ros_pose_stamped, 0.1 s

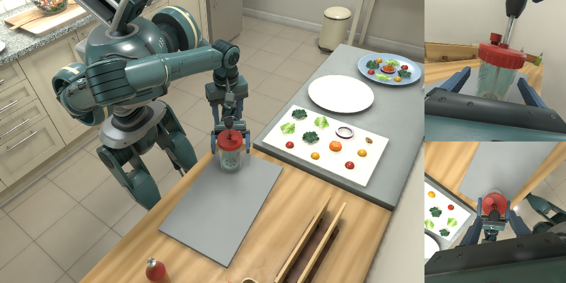R 397 5 1099, 0 0 -100, -63 -78 0, 60. L 395 14 949, 53 -85 1, -85 -53 0, 104. Base. Camera 791 -590 1715, -43 56 -71, 83 55 -7
right_pose: {position: {x: 0.3969, y: 0.0052, z: 1.0987}, orientation: {x: -0.943, y: 0.332, z: -0.002, w: 0.001}}
right_gripper: {position: 0.0597}
left_pose: {position: {x: 0.3950, y: 0.0137, z: 0.9486}, orientation: {x: 0.616, y: -0.343, z: 0.621, w: 0.343}}
left_gripper: {position: 0.1036}
base: {forward: 0.0000, left: 0.0000, turn_left: 0.000}

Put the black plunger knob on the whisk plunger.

right_pose: {position: {x: 0.3974, y: 0.0023, z: 1.1172}, orientation: {x: -0.943, y: 0.332, z: -0.002, w: 0.001}}
left_pose: {position: {x: 0.3878, y: 0.0264, z: 0.9496}, orientation: {x: 0.615, y: -0.343, z: 0.621, w: 0.344}}
